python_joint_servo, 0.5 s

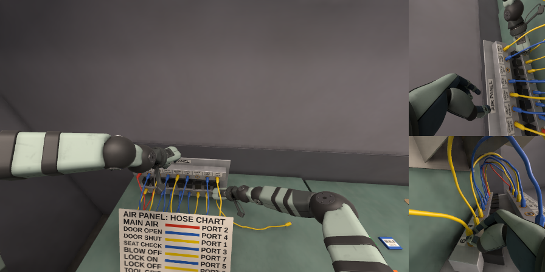R joints 85 22 50 78 -3 -7 -127, 562 -8 897, 45 15 -88, -7 99 13, 0, tips 15 30 104, 14 43 105, 6 38 53, -9 36 47. L joints 154 36 41 128 43 12 -55, 496 180 1202, 35 32 -88, -77 63 -8, 17, tips 12 -19 105, 13 -60 105, 5 -36 62, -8 -34 55. Torso joints 846. Base. Camera 140 10 1597, 81 9 -58, 11 -99 0
right.servo_j([1.487, 0.376, 0.873, 1.360, -0.061, -0.127, -2.220])
right.gripper.move(0.000)
right.move_thumb(0.015, 0.030, 0.104)
right.move_index(0.014, 0.043, 0.105)
right.move_middle(0.006, 0.038, 0.053)
right.move_ring(-0.009, 0.036, 0.047)
left.servo_j([2.691, 0.635, 0.709, 2.239, 0.748, 0.202, -0.952])
left.gripper.move(0.017)
left.move_thumb(0.012, -0.019, 0.105)
left.move_index(0.013, -0.060, 0.105)
left.move_middle(0.005, -0.036, 0.062)
left.move_ring(-0.008, -0.034, 0.055)
torso.move(0.846)
base.move(0.000, 0.000, 0.000)

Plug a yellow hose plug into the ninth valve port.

right.servo_j([1.481, 0.363, 0.875, 1.316, -0.063, -0.150, -2.215])
right.move_thumb(0.016, 0.060, 0.088)
right.move_index(0.020, 0.015, 0.087)
left.servo_j([2.686, 0.633, 0.708, 2.233, 0.746, 0.201, -0.956])
left.move_thumb(0.012, -0.018, 0.105)
left.move_middle(0.005, -0.036, 0.063)
left.move_ring(-0.008, -0.034, 0.054)
